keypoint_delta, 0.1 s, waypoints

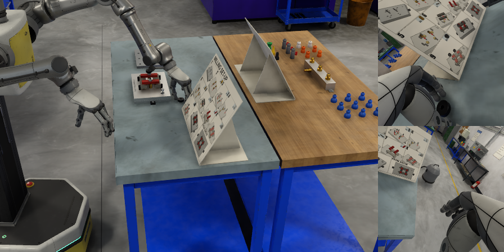R -317 823 1275, 0 100 1, 93 0 -36, 104, tips 9 -10 133, 25 112 135, 6 113 135, -11 113 131. L -33 1018 1816, 3 100 -2, -86 3 51, 41, tips 14 -22 134, 25 -79 136, 7 -79 136, -11 -44 71. Base. Camera 1035, 0 54 84, 100 0 0

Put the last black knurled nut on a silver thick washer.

R500500500501501500501500500t500500500 L500500500510500494491500505t501494500i500505500m500506500r500500499 B500500500
